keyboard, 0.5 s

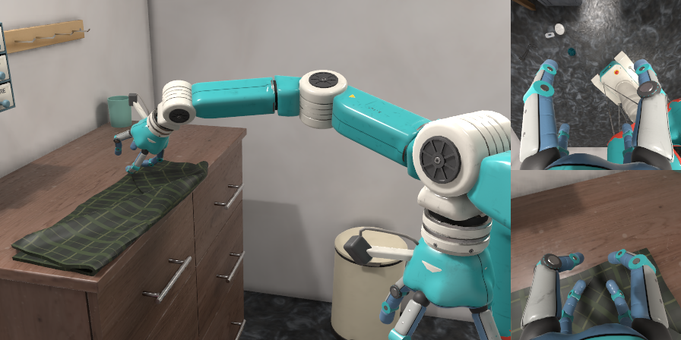R -281 394 1153, -59 69 42, 81 52 29, 50, tips 0 -31 123, 32 0 123, 0 32 123, -31 0 123. L 186 362 446, 0 100 0, -51 0 86, 126, tips 0 73 123, 73 0 123, 0 -73 123, -73 0 123. Camera 1249, 0 35 94, 100 0 0

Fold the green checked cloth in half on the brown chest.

R> f25 w4 q1 x1
